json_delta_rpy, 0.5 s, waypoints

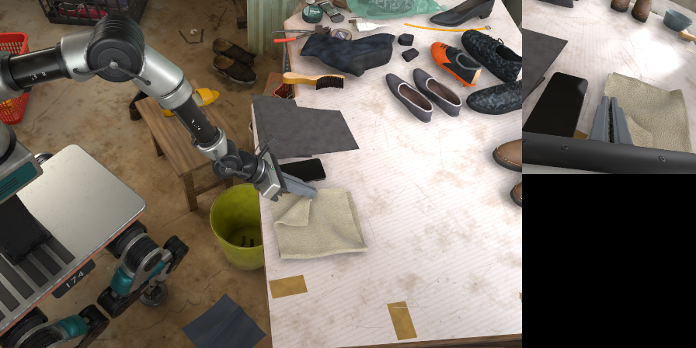R 539 -544 588, 56 -56 -61, -59 -79 18, 4. Camera -86 -900 1652, 44 38 -81, 65 -76 1

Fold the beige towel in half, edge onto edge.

{"arm": {"position": {"x": 6.9, "y": -16.9, "z": 0.1}, "rotation": {"roll": 0.1, "pitch": 0.0, "yaw": 0.0}, "grip": 0.04}}
